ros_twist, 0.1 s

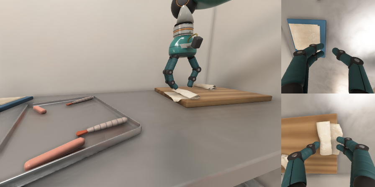R 499 -279 912, -1 -6 -100, 11 99 -6, 43, tips 0 -31 145, 12 30 146, -12 30 146. L 507 311 935, 21 0 -98, -98 1 -21, 21, tips 0 20 145, 12 -19 147, -12 -18 147. Base. Head -18 12. Camera 184 -29 958, 93 -30 -21, -31 -95 0

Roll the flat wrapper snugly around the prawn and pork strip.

right_twist: {linear: {x: 0.003, y: 0.004, z: 0.002}, angular: {x: -0.04, y: 0.01, z: 0.00}}
right_gripper: {position: 0.042}
right_thumb: {thumb_x: 0.000, thumb_y: 0.016, thumb_z: 0.000}
right_index: {index_x: 0.000, index_y: -0.020, index_z: 0.000}
right_middle: {middle_x: 0.000, middle_y: -0.016, middle_z: 0.000}
left_twist: {linear: {x: 0.000, y: 0.000, z: 0.000}, angular: {x: 0.00, y: 0.00, z: 0.00}}
left_gripper: {position: 0.021}
left_thumb: {thumb_x: 0.000, thumb_y: 0.000, thumb_z: 0.000}
left_index: {index_x: 0.000, index_y: 0.000, index_z: 0.000}
left_middle: {middle_x: 0.000, middle_y: 0.000, middle_z: 0.000}
cmd_vel: {linear: {x: 0.000, y: 0.000}, angular: {z: 0.00}}
head: {pan: 0.00, tilt: 0.00}
